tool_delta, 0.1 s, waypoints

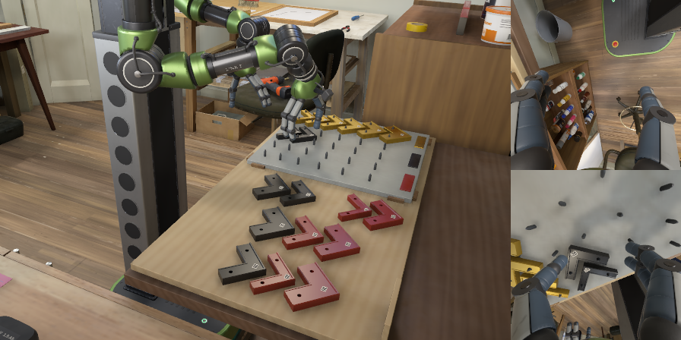R 143 459 1082, 1 100 0, -76 1 -65, 84, tips 0 -51 146, 12 50 147, -12 50 147. L -5 502 1381, 19 96 -19, -76 27 59, 126, tips 0 75 145, 12 -74 147, -12 -74 147. Base. Camera 1420, 2 48 88, 100 -3 0

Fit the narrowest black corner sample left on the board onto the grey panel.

R557564493499500498502t500499500i500501500m500501500 L501499500500500500500 B500500500
